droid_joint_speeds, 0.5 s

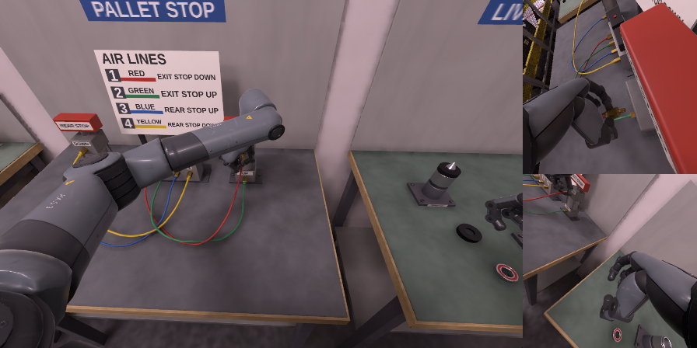R joints 5 39 28 138 65 -108 -1, 432 -346 270, 0 1 -100, 90 44 1, 15, tips 17 24 108, 26 68 109, 6 44 75, -13 40 67. L joints 61 42 -56 84 63 -110 167, 640 206 136, 23 -23 -95, 43 -85 31, 4, tips 17 -31 106, 25 -58 109, 6 -46 63, -14 -43 57. Torso joints 711. Base. Head 14 44. Camera 130 20 620, 70 17 -69, 24 -97 0

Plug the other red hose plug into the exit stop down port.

[0.00, 0.00, 0.00, 0.00, 0.00, 0.00, 0.00, 0.84, 0.000, 0.000, 0.000, 0.000, 0.000, 0.000, 0.000, 0.000, 0.000, 0.000, 0.000, 0.000, 0.00, -0.02, 0.01, -0.05, 0.01, -0.02, 0.07, 1.00, 0.000, 0.000, 0.000, 0.000, 0.000, 0.000, 0.000, 0.000, 0.000, 0.000, 0.000, 0.000, 0.000, 0.000, 0.000, 0.000, 0.00, 0.00]
